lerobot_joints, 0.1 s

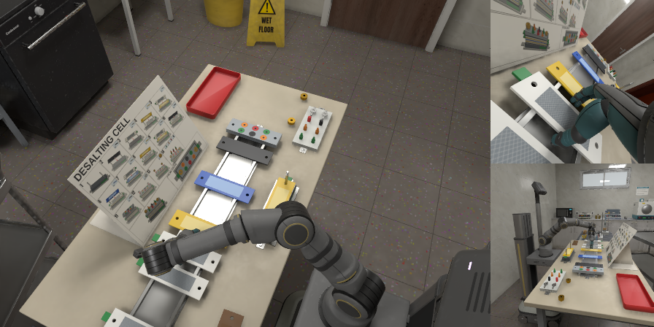R joints 13 44 51 76 -63 100 130, 522 53 26, 0 -1 -100, 0 -100 1, 66, tips 12 1 104, 17 79 105, 4 79 105. Torso joints 386. Base. Camera 190 391 1033, 24 -54 -80, -92 -40 0
{"j1.pos": 12.7, "j2.pos": 43.8, "j3.pos": 51.3, "j4.pos": 75.7, "j5.pos": -62.5, "j6.pos": 100.1, "j7.pos": 129.8, "grip.pos": 81, "thumb_x.pos": 12.4, "thumb_y.pos": 0.5, "thumb_z.pos": 104.2, "index_x.pos": 17.3, "index_y.pos": 78.7, "index_z.pos": 105.1, "middle_x.pos": 3.7, "middle_y.pos": 78.7, "middle_z.pos": 105.2, "t1.pos": 385.7, "forward.pos": 0.0, "left.pos": 0.0, "turn_left.pos": 0.0}

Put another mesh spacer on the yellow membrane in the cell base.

{"j1.pos": 12.9, "j2.pos": 43.8, "j3.pos": 51.2, "j4.pos": 76.1, "j5.pos": -62.5, "j6.pos": 99.8, "j7.pos": 129.9, "grip.pos": 82, "thumb_x.pos": 12.3, "thumb_y.pos": 0.5, "thumb_z.pos": 104.2, "index_x.pos": 17.2, "index_y.pos": 78.4, "index_z.pos": 105.0, "middle_x.pos": 3.8, "middle_y.pos": 78.4, "middle_z.pos": 105.2, "t1.pos": 385.7, "forward.pos": 0.0, "left.pos": 0.0, "turn_left.pos": 0.0}
